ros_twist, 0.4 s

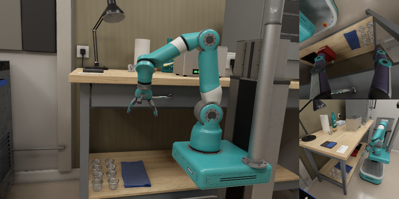R 315 -132 747, -6 -34 -94, 93 -37 7, 106, tips 0 -64 122, 10 63 123, -10 62 123. Camera 546 859 976, -25 -95 -16, -97 25 5

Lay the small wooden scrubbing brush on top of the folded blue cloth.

twist: {linear: {x: 0.000, y: 0.000, z: 0.091}, angular: {x: 0.00, y: 0.00, z: 0.00}}
gripper: {position: 0.106}
thumb: {thumb_x: 0.000, thumb_y: 0.000, thumb_z: 0.000}
index: {index_x: 0.000, index_y: 0.000, index_z: 0.000}
middle: {middle_x: 0.000, middle_y: 0.000, middle_z: 0.000}
